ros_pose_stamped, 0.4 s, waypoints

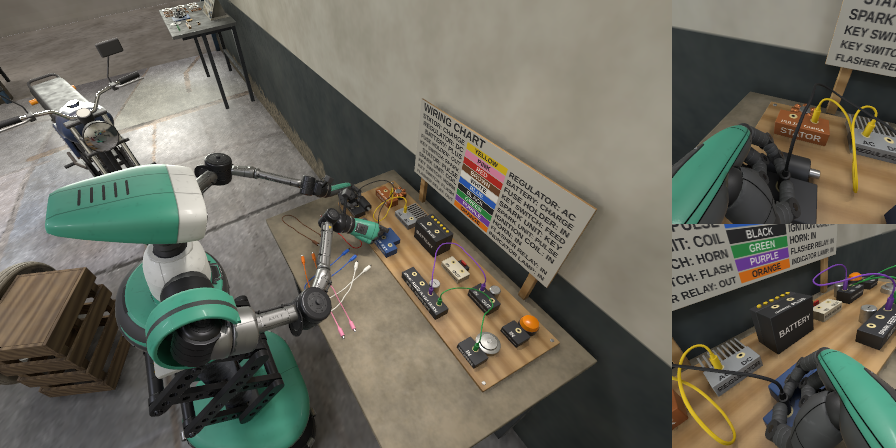R 687 50 46, 62 32 -71, 49 -87 4, 1, tips 22 35 105, 19 57 107, 6 45 63, -10 42 56, -22 42 51. L 684 204 43, 38 -59 -72, -86 -50 -5, 1, tips 20 -35 106, 20 -57 108, 6 -45 62, -10 -43 56, -22 -42 51. Base. Camera 223 -692 984, 26 65 -72, 89 -45 -8
right_pose: {position: {x: 0.6867, y: 0.0503, z: 0.0455}, orientation: {x: -0.892, y: -0.243, z: -0.372, w: 0.081}}
right_gripper: {position: 0.0005}
right_thumb: {thumb_x: 0.0219, thumb_y: 0.0354, thumb_z: 0.1052}
right_index: {index_x: 0.0194, index_y: 0.0573, index_z: 0.1069}
right_middle: {middle_x: 0.0065, middle_y: 0.0446, middle_z: 0.0629}
right_ring: {ring_x: -0.0098, ring_y: 0.0425, ring_z: 0.0560}
right_little: {little_x: -0.0222, little_y: 0.0422, little_z: 0.0510}
left_pose: {position: {x: 0.6842, y: 0.2041, z: 0.0426}, orientation: {x: 0.797, y: -0.471, z: 0.338, w: 0.168}}
left_gripper: {position: 0.0014}
left_thumb: {thumb_x: 0.0196, thumb_y: -0.0348, thumb_z: 0.1060}
left_index: {index_x: 0.0201, index_y: -0.0572, index_z: 0.1078}
left_middle: {middle_x: 0.0064, middle_y: -0.0452, middle_z: 0.0622}
left_ring: {ring_x: -0.0100, ring_y: -0.0432, ring_z: 0.0558}
left_little: {little_x: -0.0220, little_y: -0.0420, little_z: 0.0505}
base: {forward: 0.0000, left: 0.0000, turn_left: 0.000}

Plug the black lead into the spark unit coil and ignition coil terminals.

right_pose: {position: {x: 0.6815, y: 0.0495, z: 0.0505}, orientation: {x: -0.895, y: -0.244, z: -0.366, w: 0.079}}
right_gripper: {position: 0.0052}
right_thumb: {thumb_x: 0.0221, thumb_y: 0.0314, thumb_z: 0.1060}
right_index: {index_x: 0.0193, index_y: 0.0602, index_z: 0.1070}
right_middle: {middle_x: 0.0065, middle_y: 0.0446, middle_z: 0.0628}
right_ring: {ring_x: -0.0099, ring_y: 0.0426, ring_z: 0.0559}
right_little: {little_x: -0.0216, little_y: 0.0418, little_z: 0.0510}
left_pose: {position: {x: 0.6795, y: 0.2098, z: 0.0474}, orientation: {x: 0.800, y: -0.469, z: 0.333, w: 0.174}}
left_gripper: {position: 0.0057}
left_thumb: {thumb_x: 0.0198, thumb_y: -0.0319, thumb_z: 0.1057}
left_index: {index_x: 0.0200, index_y: -0.0595, index_z: 0.1082}
left_middle: {middle_x: 0.0065, middle_y: -0.0444, middle_z: 0.0629}
left_ring: {ring_x: -0.0101, ring_y: -0.0434, ring_z: 0.0557}
left_little: {little_x: -0.0216, little_y: -0.0420, little_z: 0.0504}
base: {forward: -0.0002, left: -0.0001, turn_left: 0.000}
